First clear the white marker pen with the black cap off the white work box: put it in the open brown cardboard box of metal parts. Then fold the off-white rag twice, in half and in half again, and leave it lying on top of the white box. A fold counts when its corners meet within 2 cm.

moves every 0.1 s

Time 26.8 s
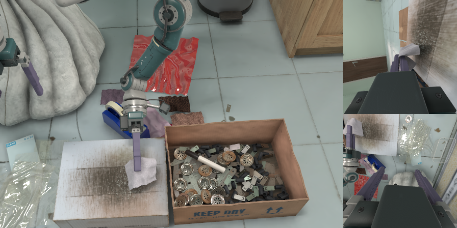C557 R413655361500600500400500493080e362598385 L475706338506532405491595531002e497640413

L501498497493510492500
L500499499
L500499500499501499500
hold
hold
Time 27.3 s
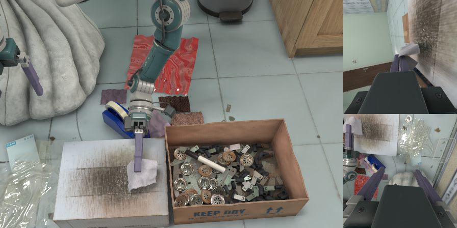C557 R412655361500600500400500493080e362598385 L475705337499525403500597525002e496641413

hold
hold
L501500500
L502500500
hold
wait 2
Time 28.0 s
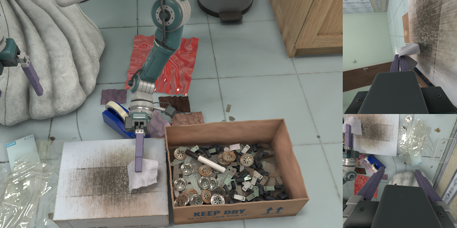C557 R412655361500600500400500493080e362598385 L475705337499526403500597526002e496641413

L492504503
L484507506
L484510512
L491510516
L499510518501500500500
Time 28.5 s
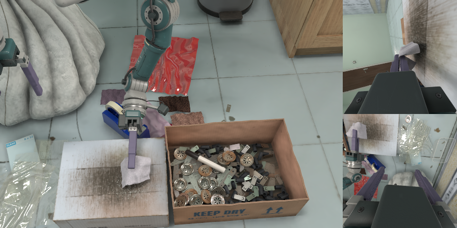C557 R412654361500600500400500493080e362598385 L470709342499526403500597526002e490643417

L505509519
L508509519
L507509519
L505509519
L505510519502500500500
